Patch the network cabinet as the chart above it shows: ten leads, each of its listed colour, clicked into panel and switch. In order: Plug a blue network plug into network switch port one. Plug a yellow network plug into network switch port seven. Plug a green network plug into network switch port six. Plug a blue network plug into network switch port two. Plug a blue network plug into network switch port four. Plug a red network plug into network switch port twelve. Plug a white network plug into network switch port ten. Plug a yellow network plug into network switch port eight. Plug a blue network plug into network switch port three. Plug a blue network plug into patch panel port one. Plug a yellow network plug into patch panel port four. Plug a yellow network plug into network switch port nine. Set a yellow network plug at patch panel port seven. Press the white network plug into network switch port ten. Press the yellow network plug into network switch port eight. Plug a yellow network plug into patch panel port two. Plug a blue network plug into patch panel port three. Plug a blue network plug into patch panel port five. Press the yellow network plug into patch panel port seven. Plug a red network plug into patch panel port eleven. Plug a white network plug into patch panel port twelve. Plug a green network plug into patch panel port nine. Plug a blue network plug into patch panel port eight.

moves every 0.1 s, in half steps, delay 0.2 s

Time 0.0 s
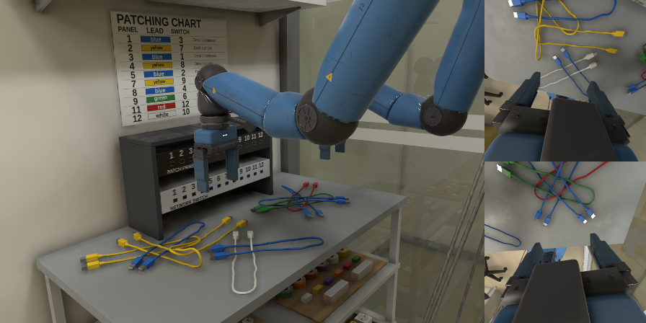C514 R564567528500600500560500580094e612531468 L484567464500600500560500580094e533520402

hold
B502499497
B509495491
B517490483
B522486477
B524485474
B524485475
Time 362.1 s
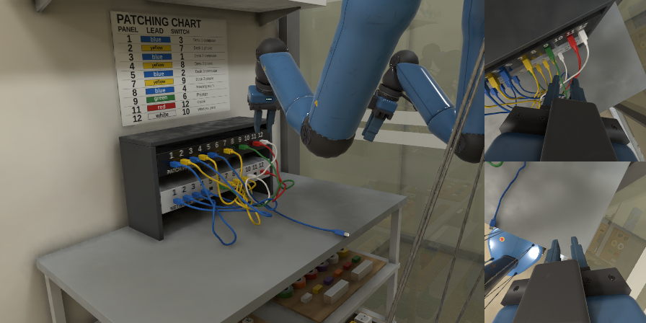C514 R592557539467592521514483597024e628546461 L515545522495587549600504504024e540534427

L536494467510560513500
L535496470510560515500
L533498470512560515500
L532504468512560517500
L533506470510558519500
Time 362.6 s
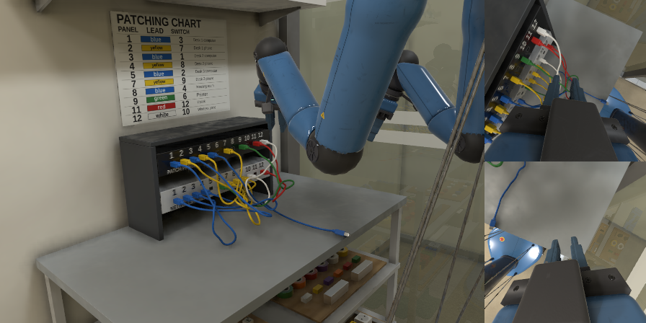C514 R592557539467592521514483597024e628546461 L525543513515582555584519449024e541539418

L531506470508556519500
L529508472508556519500
L527512473510554519500
L527516475511552521500
L527520477509550521500
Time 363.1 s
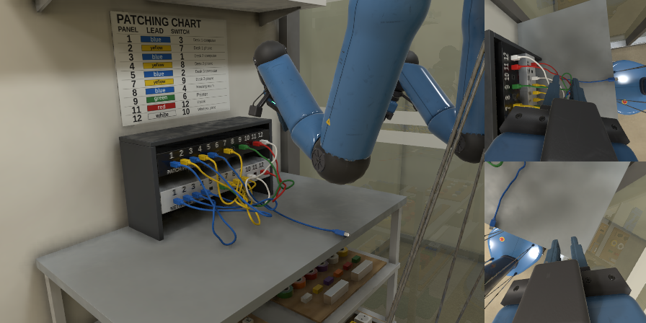C514 R592557539467592521514483597024e628546461 L534545505530581550540537416024e542541413

L527522475507548521500
L525524477505548522500
L524526479505546522500
L521530477505546522500
L519534478505546522500
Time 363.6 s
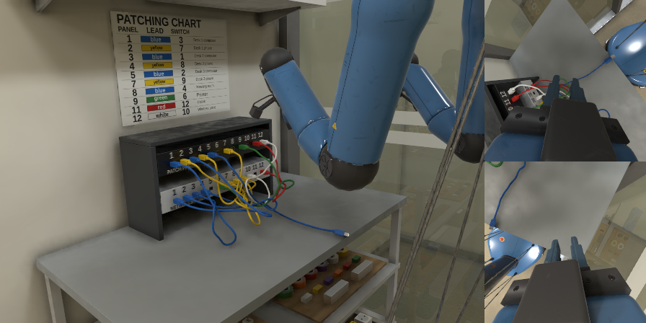C514 R592557539467592521514483597024e628546461 L541551498534585541489547412024e545542409

L520538480503546522500
L521544477499546522500
L525560475494542521500
L531578474486536516500
L529594472471522508500
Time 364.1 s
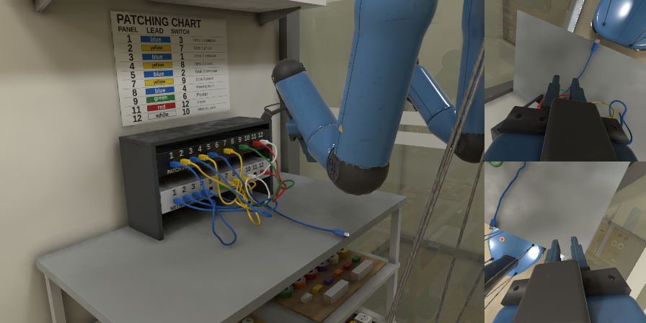C514 R592557539467592521514483597024e628546461 L548565491531592525440539430024e548543406

L523604473456508499500
L520600480447502498500
L516584486450500500500
L513558488462498501500
L509534491474498499500
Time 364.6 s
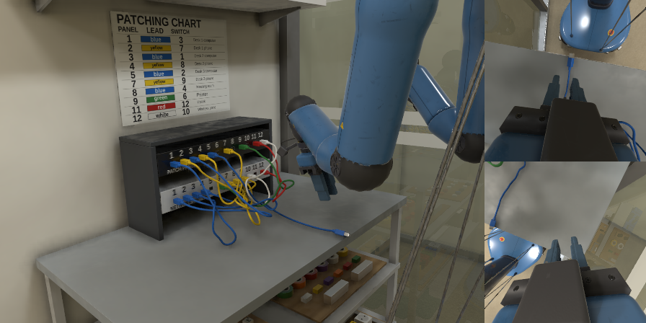C514 R592557539467592521514483597024e628546461 L554589485530595488432513428024e549540416

L505514493486500500500
hold
hold
hold
L502506504490502503500
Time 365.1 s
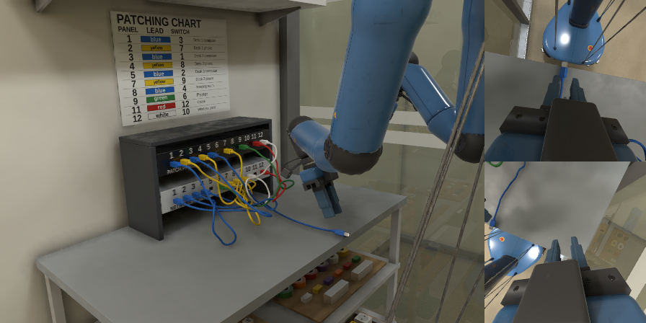C514 R592557539467592521514483597024e628546461 L555596484530591472432500427024e549538421

L507514507479504507500
L509516509473506509500
L509516507473506509500
L510522499477504509500
L511526493483502506500
